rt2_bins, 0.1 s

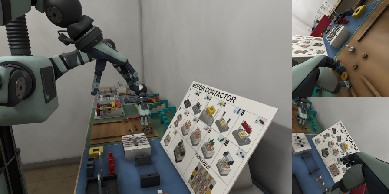R 368 -295 304, -1 0 -100, 95 30 0, 81, tips 13 -10 103, 18 89 104, 3 90 105, -11 90 102. L 501 149 14, 1 -4 -100, -4 100 -4, 25, tips 12 -20 104, 20 -58 105, 5 -58 105, -9 -34 55. Base. Camera 367 -780 394, 16 96 -23, 98 -17 -4

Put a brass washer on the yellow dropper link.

0 128 128 128 128 128 128 0 128 128 128 128 128 128 128 128 128 128 128 128 128 128 128 128 128 128 207 128 128 128 128 128 128 128 128 128 128 128 128 128 128 128
